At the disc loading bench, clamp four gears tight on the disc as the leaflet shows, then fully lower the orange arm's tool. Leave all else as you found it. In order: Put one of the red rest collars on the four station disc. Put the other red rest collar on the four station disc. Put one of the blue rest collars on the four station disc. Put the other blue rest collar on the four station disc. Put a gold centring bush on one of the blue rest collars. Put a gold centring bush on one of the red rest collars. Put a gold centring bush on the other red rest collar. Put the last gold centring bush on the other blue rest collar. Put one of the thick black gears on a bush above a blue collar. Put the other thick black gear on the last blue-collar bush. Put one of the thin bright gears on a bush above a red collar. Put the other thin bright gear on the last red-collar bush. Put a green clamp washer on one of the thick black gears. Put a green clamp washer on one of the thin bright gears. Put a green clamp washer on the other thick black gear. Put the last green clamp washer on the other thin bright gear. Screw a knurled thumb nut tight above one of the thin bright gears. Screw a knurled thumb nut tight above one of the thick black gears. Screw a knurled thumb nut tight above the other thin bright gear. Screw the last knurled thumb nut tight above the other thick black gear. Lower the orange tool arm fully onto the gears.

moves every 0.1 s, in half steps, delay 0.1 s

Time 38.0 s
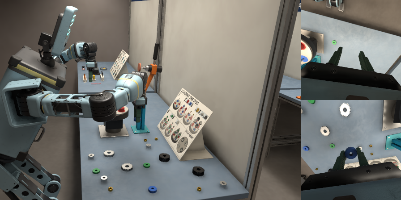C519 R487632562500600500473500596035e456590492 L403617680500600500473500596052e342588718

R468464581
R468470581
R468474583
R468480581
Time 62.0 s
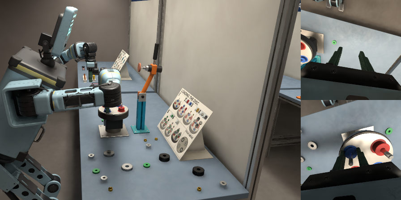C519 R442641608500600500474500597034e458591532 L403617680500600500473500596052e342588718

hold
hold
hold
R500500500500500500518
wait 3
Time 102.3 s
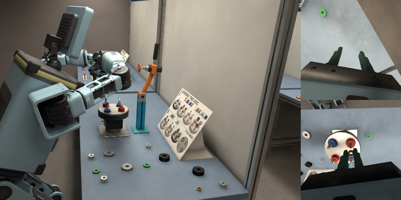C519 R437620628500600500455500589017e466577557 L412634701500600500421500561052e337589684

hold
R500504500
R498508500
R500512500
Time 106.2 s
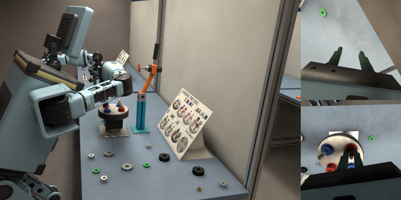C519 R437635627500600500455500589017e469585557 L412634701500600500421500561052e337589684

R500500500
hold
hold
hold
R500500500500500500516
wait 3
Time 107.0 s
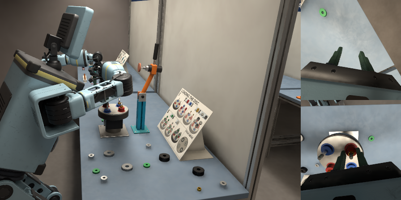C519 R437635627500600500455500589033e469585557 L412634701500600500421500561052e337589684

R500496500
R500484500
R501466498
R506448492
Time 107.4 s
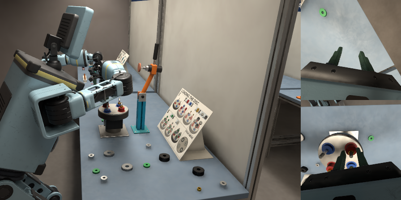C519 R437633627500600500455500589033e468585557 L412634701500600500421500561052e337589684

R518440481
R536452461
R552472441
R560490431
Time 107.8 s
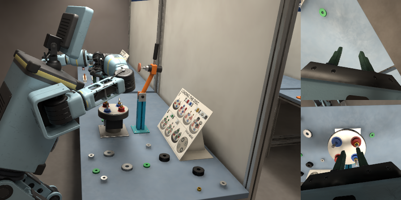C519 R442622621500600500455500589033e471579552 L412634701500600500421500561052e337589684

R563498428
R562502430
R560502433
R562504432498506500500
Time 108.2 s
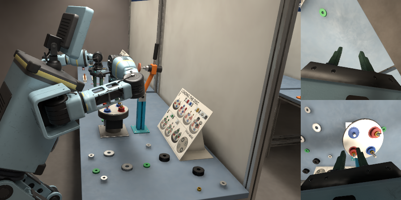C519 R455622606500600501455499589033e483580537 L412634701500600500421500561052e337589684

R564504432498510500500e534504424
R562506432500512500500
R561508434500512500500
R560512433498512500500
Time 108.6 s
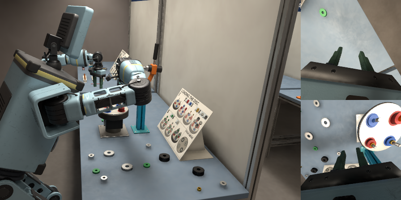C519 R469623591500600501461499592033e491582520 L412634701500600500421500561052e337589684

R562514432498512500500
R562520432500512500500
R562522432500512500504e508512422
R563520434500512500500
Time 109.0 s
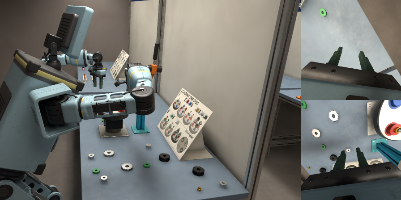C519 R482627576500600500469499595033e494586503 L412634701500600500421500561052e337589684

R563518434500510500500
R560518433498510499497
R559518429498512499500
R557518429500512500500
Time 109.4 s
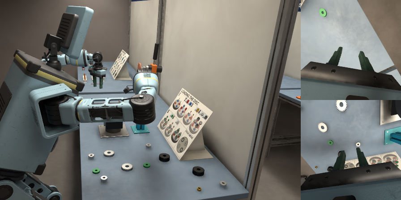C519 R495631561500600500477500597034e495589487 L412634701500600500421500561052e337589684

R558518431500512500500
R558520433500512500500e486508442
R559522435500512500500
R560522433500512500500
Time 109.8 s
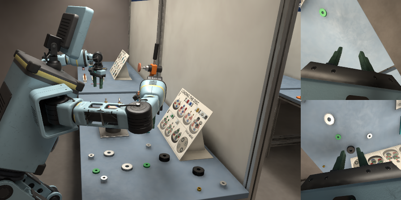C519 R508635546500600500486500599034e492592473 L412634701500600500421500561052e337590684

R560522433500512500500
R560518433500512498500
R561516434500512498504
R559516435500512500500
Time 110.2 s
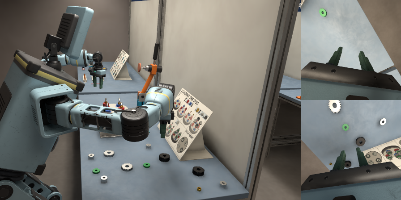C519 R521639531500600500495500600034e489595463 L412634701500600500421500561052e337590684

R560516433498512500497e488500474
R560518431498510500500
R560518431500510498500
R562518432500512498500
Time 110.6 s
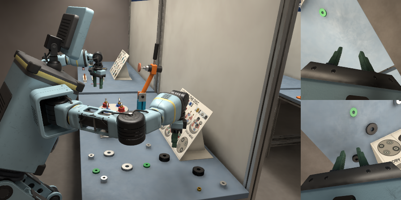C519 R534643517499600500503500600035e486595458 L412634701500600500421500561052e337590684

R563518434500512500500
R561520434500510500500
R560522433500508498500
R560526433
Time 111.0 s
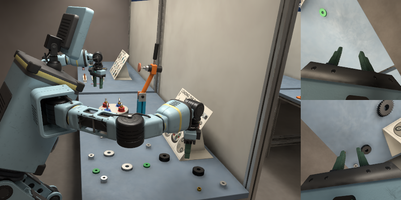C519 R547647502499600500512500599035e485597456 L412634701500600500421500561052e337590684

R555534438
R546552450
R535564463e508514519
R518566479
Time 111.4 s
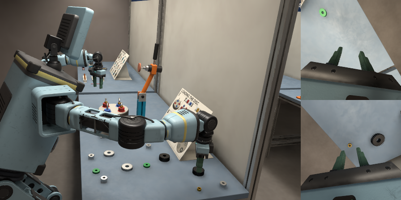C519 R558656489500600500513500599035e487600459 L412634701500600500421500561052e337590684

R504558493
R500548500
R500528502500502500500
R500514502
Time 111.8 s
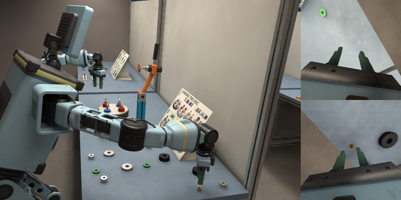C519 R559668488500600500513500599035e487603461 L412634701500600500421500561052e337589684

hold
hold
R500506500500500500503e499512496 Le500510502
R500514500500500500496
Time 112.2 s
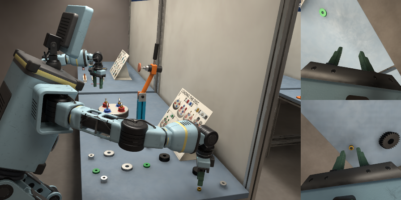C519 R559669488500600500513500599035e487604461 L412634701500600500421500561052e337589684

R499524502
R501526504500500500497
R499532502500500500500
R500528500
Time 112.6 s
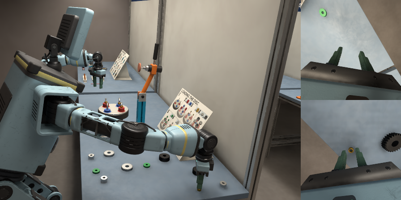C519 R559674488499600500513500599028e488607462 L412634701500600500421500561052e337590684

R501522498
R500516500
R500508502
hold
